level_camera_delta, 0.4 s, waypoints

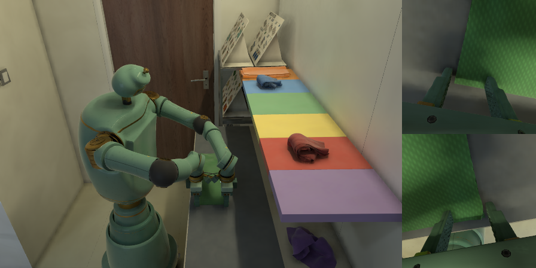R -45 897 1012, 1 100 4, -2 4 -100, 50. L 81 900 1009, -2 100 4, 1 -4 100, 50. Base. Camera 1767, -2 49 87, 100 3 0

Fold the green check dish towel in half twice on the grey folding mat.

R500506500 L500505500 B500500500
